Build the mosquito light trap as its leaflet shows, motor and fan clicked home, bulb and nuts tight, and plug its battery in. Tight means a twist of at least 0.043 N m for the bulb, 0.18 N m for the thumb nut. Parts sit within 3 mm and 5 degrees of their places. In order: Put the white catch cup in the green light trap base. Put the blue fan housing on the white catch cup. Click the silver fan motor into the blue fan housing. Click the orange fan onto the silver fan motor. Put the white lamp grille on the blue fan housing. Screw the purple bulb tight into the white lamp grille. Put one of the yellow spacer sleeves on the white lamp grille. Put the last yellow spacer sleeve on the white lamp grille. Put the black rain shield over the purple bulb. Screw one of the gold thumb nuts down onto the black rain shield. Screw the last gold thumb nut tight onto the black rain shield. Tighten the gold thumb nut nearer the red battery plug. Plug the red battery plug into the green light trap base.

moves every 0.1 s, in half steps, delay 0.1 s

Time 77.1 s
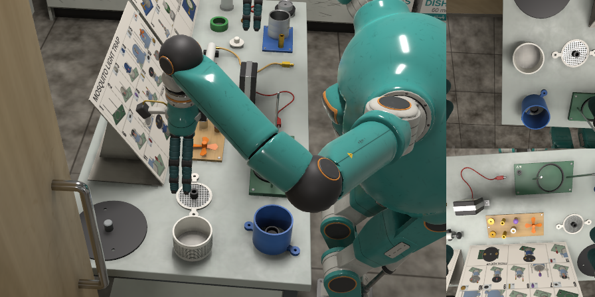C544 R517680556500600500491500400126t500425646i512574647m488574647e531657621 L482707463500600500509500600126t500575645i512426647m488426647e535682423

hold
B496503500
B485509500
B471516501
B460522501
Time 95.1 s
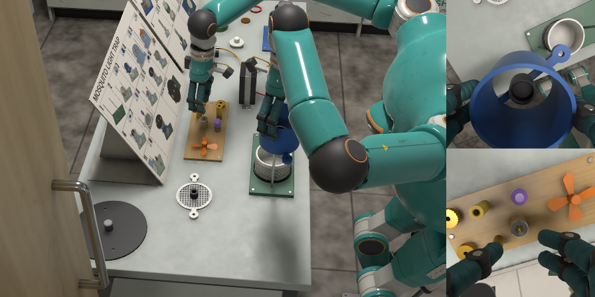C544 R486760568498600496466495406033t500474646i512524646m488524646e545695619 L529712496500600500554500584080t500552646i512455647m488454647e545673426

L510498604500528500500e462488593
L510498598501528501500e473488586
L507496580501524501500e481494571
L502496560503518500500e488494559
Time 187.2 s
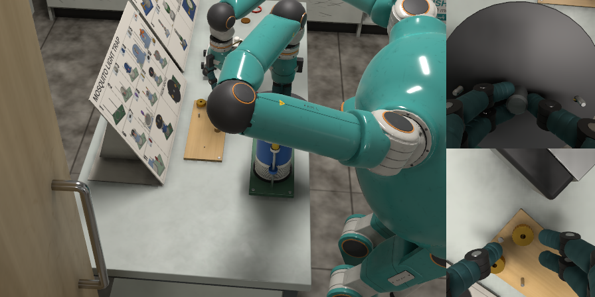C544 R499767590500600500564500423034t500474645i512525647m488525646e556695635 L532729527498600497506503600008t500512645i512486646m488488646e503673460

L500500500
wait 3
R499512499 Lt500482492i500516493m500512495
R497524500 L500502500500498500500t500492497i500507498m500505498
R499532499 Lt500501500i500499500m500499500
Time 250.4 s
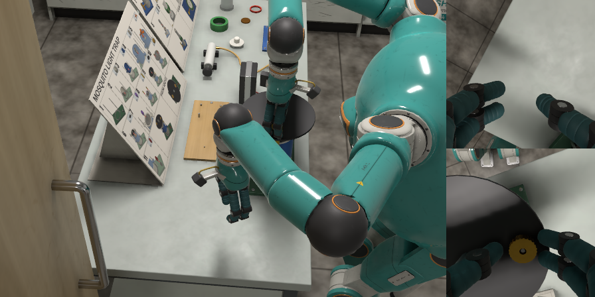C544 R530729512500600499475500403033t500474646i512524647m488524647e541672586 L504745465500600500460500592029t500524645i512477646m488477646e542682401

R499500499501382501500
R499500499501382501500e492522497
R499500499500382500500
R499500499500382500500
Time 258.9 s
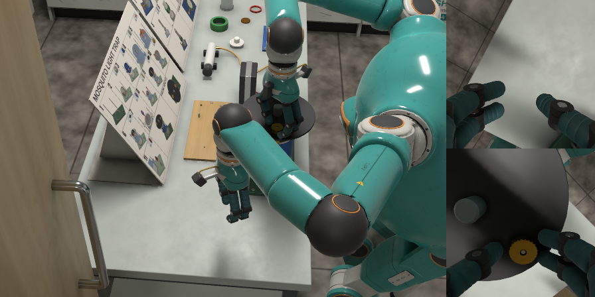C544 R530729512500600500572500431033t500474645i512525647m488524647e539679586 L504745465500600500460500592029t500524645i512477646m488477646e542682401

R501500499500384500500e495520497
R500502497500384500500
R500500497501384501500
R501502499503384500500e500498497
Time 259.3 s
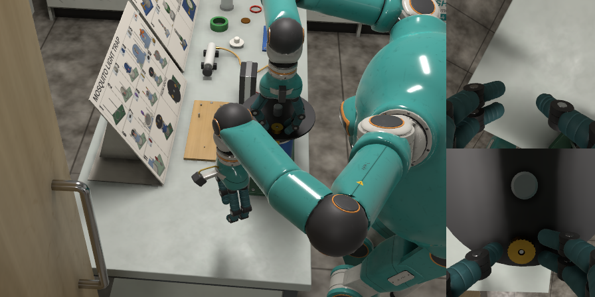C544 R530729512500600500600500510033t500474645i512525647m488524647e537684585 L504745465500600500460500592029t500524645i512477646m488477646e542681401

R501500499500384500500e503486500
R501498499500384500500
R500498500500394500500
R500500500500432500500
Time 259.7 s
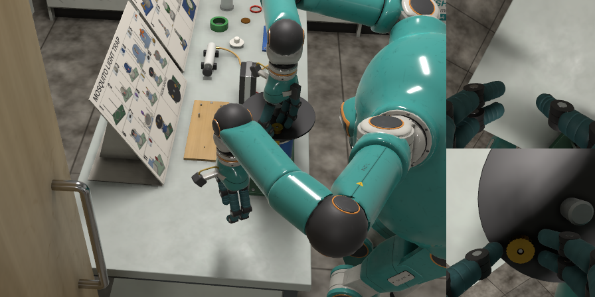C544 R530729511500600500558500582033t500474645i512525647m488524647e537684584 L504745465500600500460500592029t500524645i512477646m488477646e542682401

R500500500500476500500
hold
R500500500500500500500
hold
Rt500504500i500495500m500495500
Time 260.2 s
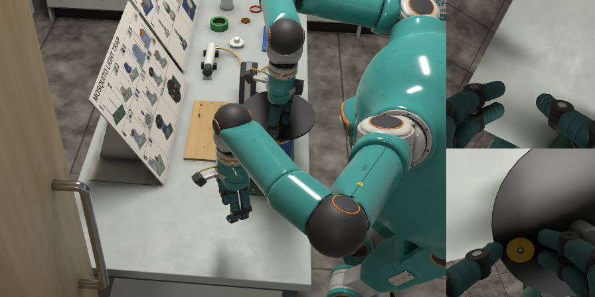C544 R530729511500600500531500595033t500474645i512525647m488524647e537686584 L504745465500600500460500592029t500524645i512477646m488477646e542682401

R500502497t500512500i500488500m500488500
R502502496500502500500t500512500i500488500m500488500
R500502497t500503500i500498500m500498500
R500500500500502500500t500506497i500496498m500496498
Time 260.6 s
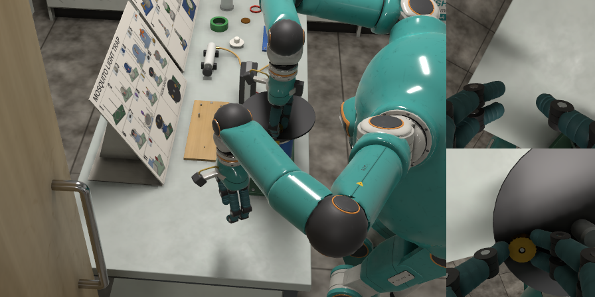C544 R530729511500600500531500595018t500482646i512517648m488516648e536686584 L504745465500600500460500592029t500524645i512477646m488477646e542682401

R500500500500506500500t500514492i500488494m500489494
R500500500500520500500t500522489i500482492m500482492e503490503
R500500500500556500500
R500498500500590500500t500522490i500482493m500483493
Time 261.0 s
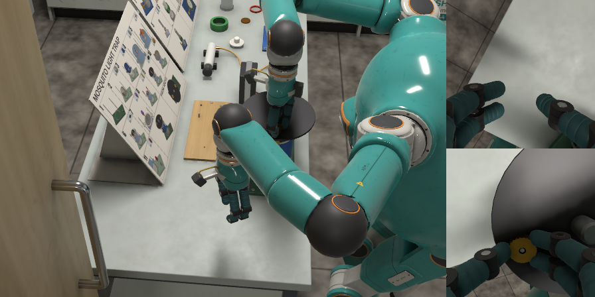C544 R530729511500600500543500590015t500483644i512516646m488515646e537686584 L504745465500600500460500592029t500524645i512477646m488477646e542682401

R499498501500608500500m500484494e505478503
R499500501500608500500m500485494
R501500499500472500500
Ri500486494m500481492
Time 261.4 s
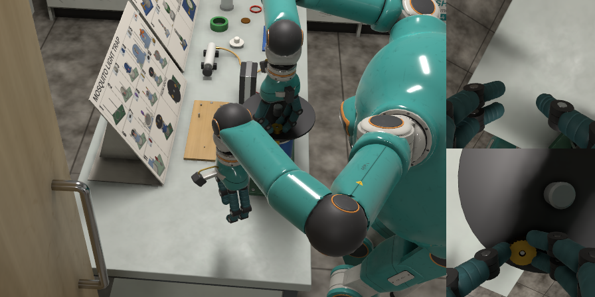C544 R529729511500600501590500544015t500483645i512513646m488516646e538682584 L504745465500600500460500592029t500524645i512477646m488477646e542682401

hold
hold
hold
R500500500500500500500
hold
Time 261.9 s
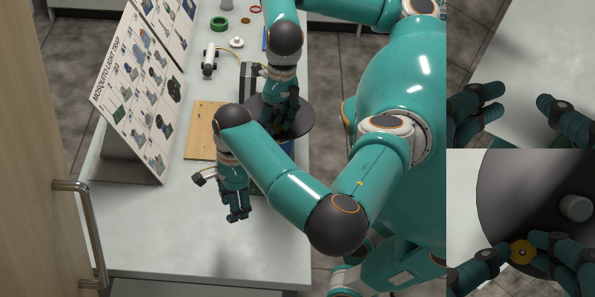C544 R529729511500600500572500569015t500483645i512515646m488516646e537684584 L504745465500600500460500592029t500524645i512477646m488477646e542682401

hold
hold
R503500497500494500500t500517493i500488496m500486495
R506500497500492500500t500506498i500496499m500495499
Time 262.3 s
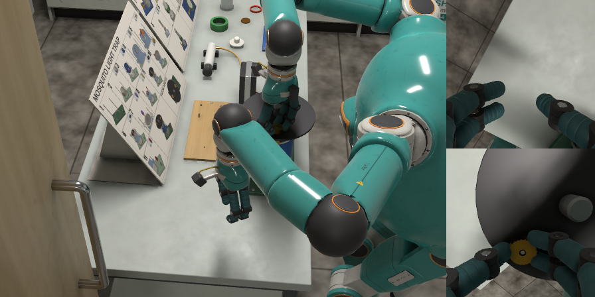C544 R529729511500600501572500569015t500483644i512515646m488516646e537684584 L504745465500600500460500592029t500524645i512477646m488477646e542682401

R506498497499488499500t500499500i500501500m500501500
R506498497499480499500t500498500i500502500m500502500
R504498499500464500500t500498500i500503500m500504500
R501498499499448501500t500497500i500503500m500505500
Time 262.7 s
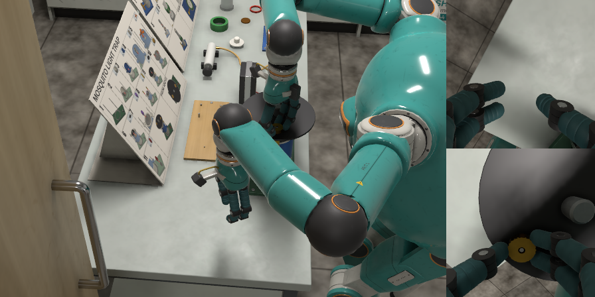C544 R530729511500600500564500577020t500480645i512517647m488517646e537685584 L504745465500600500460500592029t500524645i512477646m488477646e542682401

R501500499500440500500t500494499i500507499m500506500
R501500499500442500500t500495500i500507499m500505500
R500500500500464500500i500505500
Ri500502501
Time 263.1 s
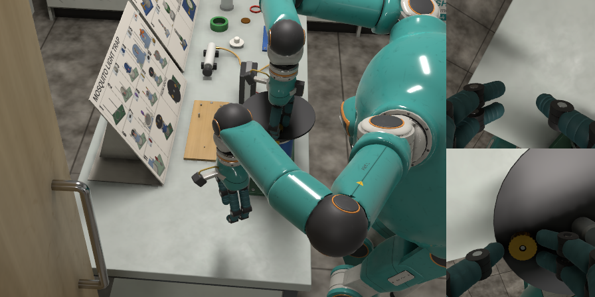C544 R530729510500600500531500595030t500475645i512523646m488522646e536687583 L504745465500600500460500592029t500524645i512477646m488477646e542682401

hold
hold
R497502500t500508500i500492500m500492500
R497502500500502500500t500511500i500487499m500489500
Rt500511500i500487499m500489500
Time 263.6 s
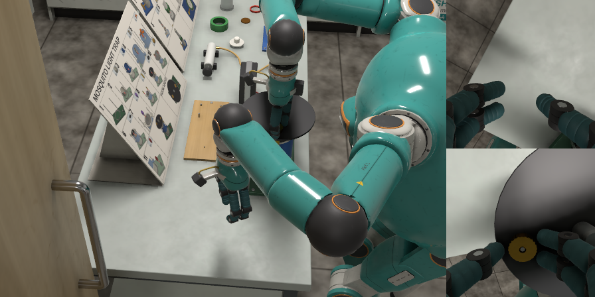C544 R530729511500600500526500596027t500478645i512522647m488521646e536687583 L504745465500600500460500592029t500524645i512477646m488477646e542682401

R500502500500502500500t500502499i500497499m500499499
R500502500500506500500t500509496i500492497m500494497e501494501
R500502500500520500500t500518491i500486494m500488494e503488503
R499502499500556500500t500522489i500482492m500484493
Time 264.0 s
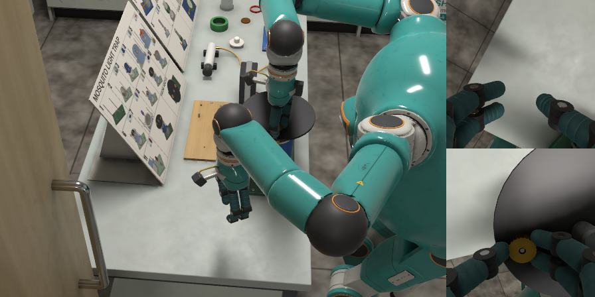C544 R530729511500600500530500595018t500482645i512517647m488516646e536687583 L504745465500600500460500592029t500524645i512477646m488477646e542681401

R500500500500592500500m500485494
R500500500500608500500t500521490i500482493m500483494
R500500500500606500500i500484494e505480506
R501500499499582501500t500522490
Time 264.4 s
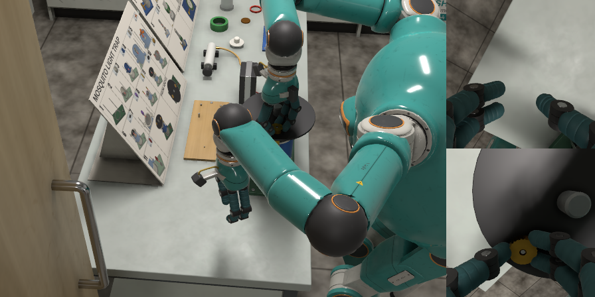C544 R529730511500600501582500557015t500484644i512514645m488516646e537685584 L504745465500600500460500592029t500524645i512477646m488477646e542681401

R504500496499556501500i500487495m500481492
R500500497500490500500i500490496m500479492
hold
hold
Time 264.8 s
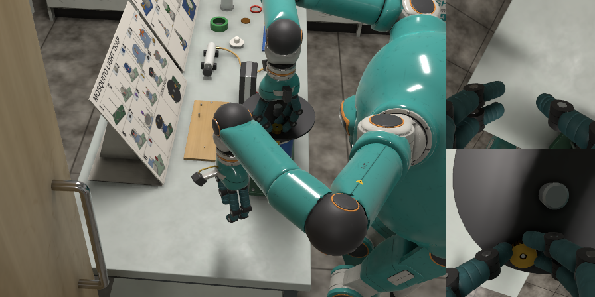C544 R529729512500600500594500535013t500484644i512510645m488518646e538683585 L504745465500600499460500592029t500524645i512477646m488477646e542681401

R503500495
Ri500492497m500478491
R500500500500500500500
hold
hold
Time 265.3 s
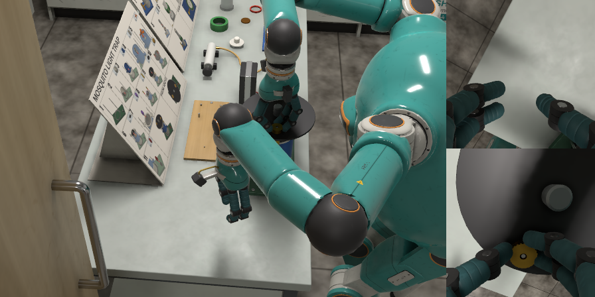C544 R529729512500600500592500539013t500484644i512511645m488518646e537683585 L504745465500600500460500592029t500524645i512477646m488477646e542681401

hold
R502500496500496500500t500518492i500494497m500480492
R503500495500494500500t500508497i500497499m500491497
R506498492500490500500t500499500i500501500m500501500
R509496489500478500500t500498500i500502500m500502500
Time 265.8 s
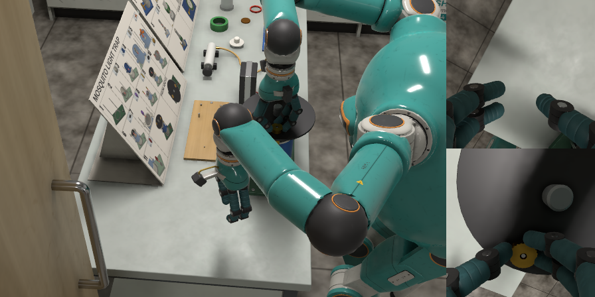C544 R529729512500600501591500541014t500484644i512511645m488519646e537683585 L504745465500600500460500592029t500524645i512477646m488477646e542681401

R509496489497444500500t500498500i500503500m500503500
R508498490497410500500t500498500i500503500m500504500
R506500492500392500500t500494500i500509500m500504500e496514490
R503500495500396500500t500493500i500510500e498510491
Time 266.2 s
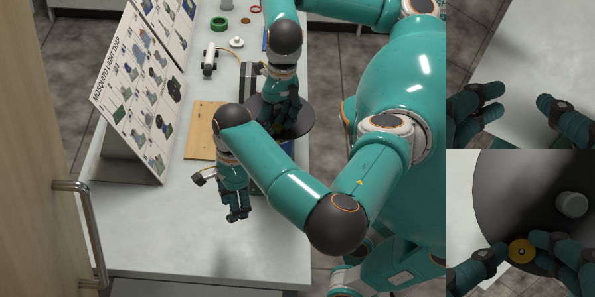C544 R530729511500600500570500572022t500480645i512516646m488521647e537685584 L504745465500600500460500592029t500524645i512477646m488477646e542681401

R500500497500434500500t500495500i500509500
Rt500498500
R500500500500496500500i500501500
Ri500498500
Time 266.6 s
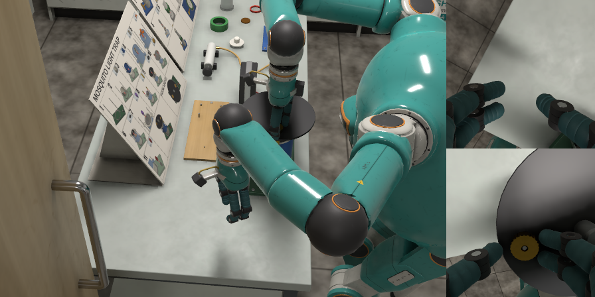C544 R530729510500600500527500596034t500474645i512526646m488524647e537687583 L504745465500600500460500592029t500524645i512477646m488477646e542681401

Rt500503500i500497500m500496500
R499500501500502500500t500511500i500489500m500488500
R497498503i500489500m500488500
R497500503500502500500t500511501i500489501m500493500
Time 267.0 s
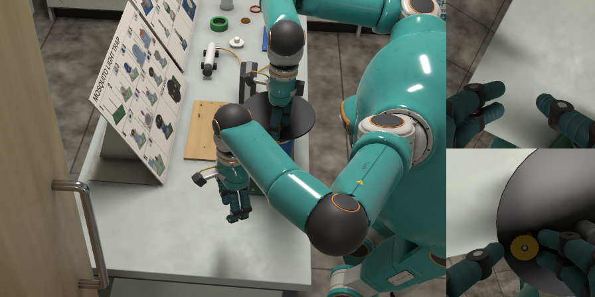C544 R530729510500600500527500596028t500477645i512523646m488521647e536687583 L504745465500600500460500592029t500524645i512477646m488477646e542681401

R499500501500502500500t500499500i500499500m500498499
R499500501500508500500t500508496i500494497m500492496
R496502501500520500500t500517491i500487494m500485494
R497500500500554500500t500524488i500482492m500481492
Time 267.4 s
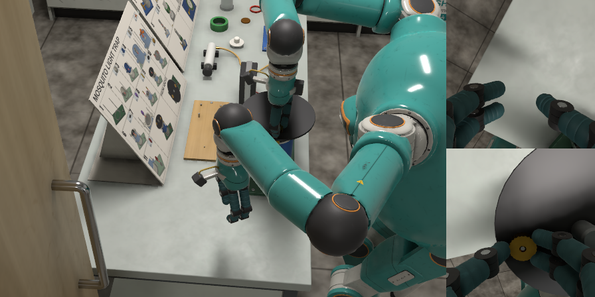C544 R530729511500600500529500596019t500482646i512519647m488516647e537687583 L504745465500600500460500592029t500524645i512477646m488477646e542681401

R497500500500592500500
R499500501500610500500t500520491i500486495m500482493e505476506
R499498501500610500500t500521490i500485494m500481492
R500498500500592500500t500522489m500480491
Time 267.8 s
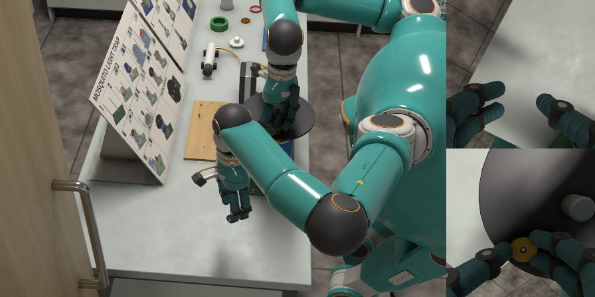C544 R529729511500600500577500564015t500484644i512516646m488516647e537684584 L504745465500600500460500592029t500524645i512477646m488477646e542681401

R503500497500568500500i500488495m500477490
R500500497500488500500m500475490
Rt500521490i500492497m500474489
hold
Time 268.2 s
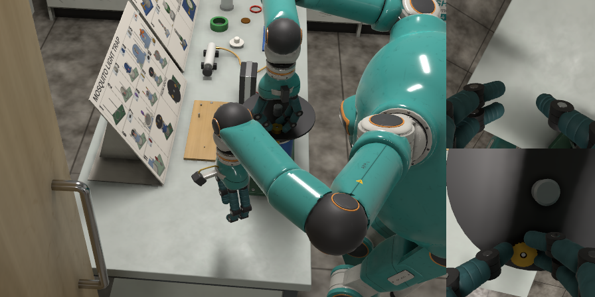C544 R529729512500600501595500532013t500485644i512511645m488519647e537683585 L504745466500600500460500592029t500524645i512477646m488477646e542681401

hold
hold
R503500495500504500500
R502500493500512500500
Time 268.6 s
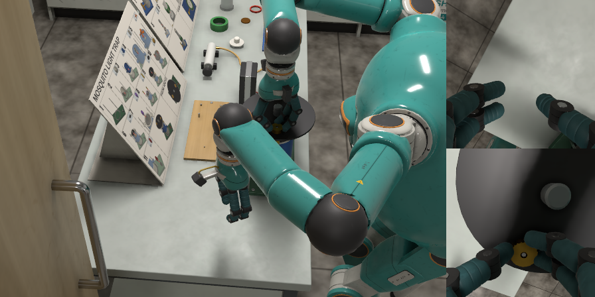C544 R529729512500600501593500537013t500485644i512512645m488519647e537683585 L504745465500600500460500592029t500524645i512477646m488477646e542681401

R502500493500514500500
R502500493499514501500
R502500493499516501500e501494499
R500500494497516500500
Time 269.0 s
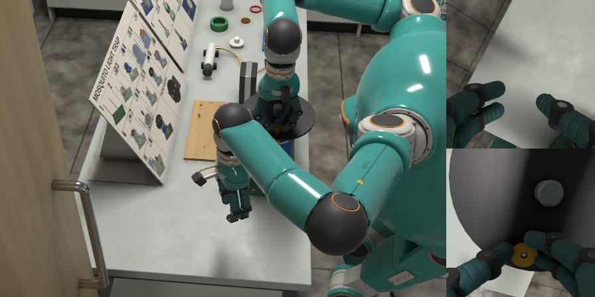C544 R529729512500600501597500526013t500485644i512511645m488519647e537683584 L504745465500600500460500592029t500524645i512477646m488477646e542681401

R500500494499516499500i500494497m500473488
R500500494500516500500
R499500493500512500500
R499500493499508501500
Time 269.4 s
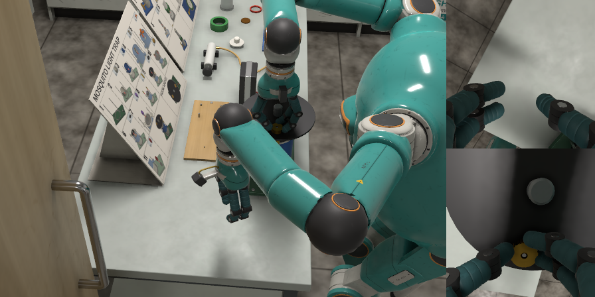C544 R529729512500600501599499515013t500485644i512511644m488520647e538682585 L504745465500600499460500592029t500524645i512477646m488477646e542681401

R499500493499508501500i500495498m500471487
R499500493499506501500
R499500493500506500500
R499500493500506500500
